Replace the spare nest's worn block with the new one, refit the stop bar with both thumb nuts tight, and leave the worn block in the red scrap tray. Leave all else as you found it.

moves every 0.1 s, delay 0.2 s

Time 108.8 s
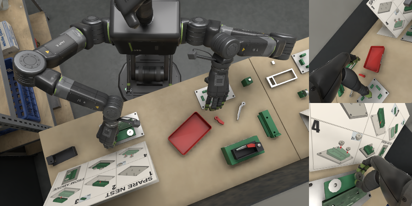C576 R453736272500600501465501406022t514527624i524564625m506564625r490543556l478542551e391662325 L550700312498600500501500600096t515512623i521394624m504394625r487393622l472396602e619684357

R499499501499462499500
R500499501499461499500e477514515
R500499501500461500500t500513496i499493498
R500499501500461500500t500512497i499494498
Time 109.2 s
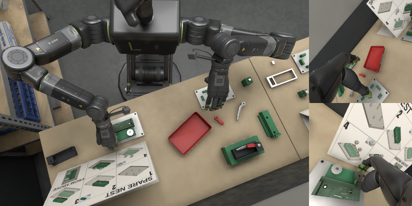C576 R452736272500600501518501402022t515527624i524565625m506564625r490543556l478542551e379668331 L550700312498600500500500600096t515512623i521394624m504394625r487393622l472396602e620684357

R500499501500461500500
R500499501500461500500
R499499501500460499500
R499499501499460499500t501514496i499493498e502522489
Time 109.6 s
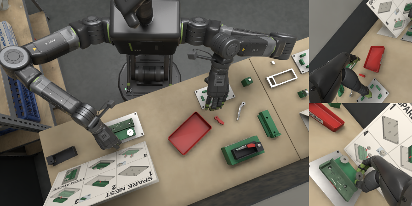C576 R452736272500600501571501430022t515528624i524565625m506564625r490543556l478542551e373677334 L550700312498600500500500600096t515512623i521394624m504394625r487393622l472396602e620684357

R499499501499461499500t501513497
R500499501500461500500t500514496m500494498
R500500501500460500500t500516496i498491498m500493498
R500500501500461500500t500511497i499494498m500495498e522511477
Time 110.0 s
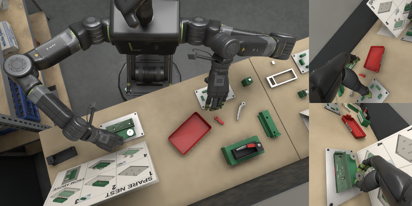C576 R451736272500600500596500470021t515528624i524565625m506564625r490543556l478542551e373683330 L550700312498600500500500600096t515512623i521394624m504394625r487393622l472396602e620684357

R499500502500461500500t500512497i499493498
R499500502500461501500t500514496i499492498m500494498
R499499501499461500500t501515496m500493498e531503478
R499499501500463500500t501516495i498491497m500492497
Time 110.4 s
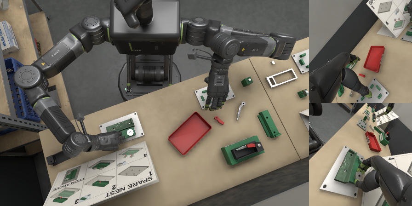C576 R451736271500600501595500531021t515528624i524565625m506564625r490543556l478542551e384690319 L550700312498600500500500600096t515512623i521394624m504394625r487393622l472396602e620684357

R500498501500469500500
R500498501500478501500t501514496m500493497
R499497501499488501500t501511497i499494498m500495498
R499497501t501513496i499493498
